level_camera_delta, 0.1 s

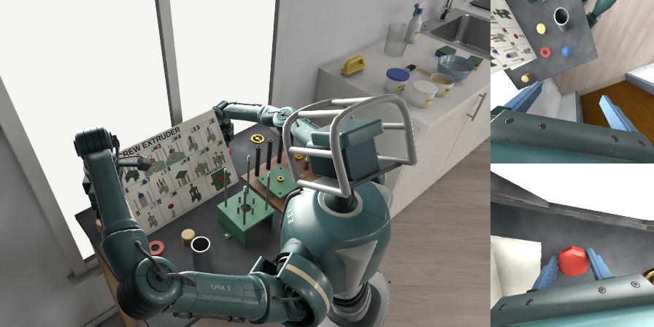R -71 1088 1250, 0 100 0, 46 0 89, 55. L -284 707 593, 0 100 1, 7 1 -100, 110. Base. Camera 1090, 1 68 73, 100 -2 0

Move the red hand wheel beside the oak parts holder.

R501480501501500499490 L499500501500500500500 B500500500
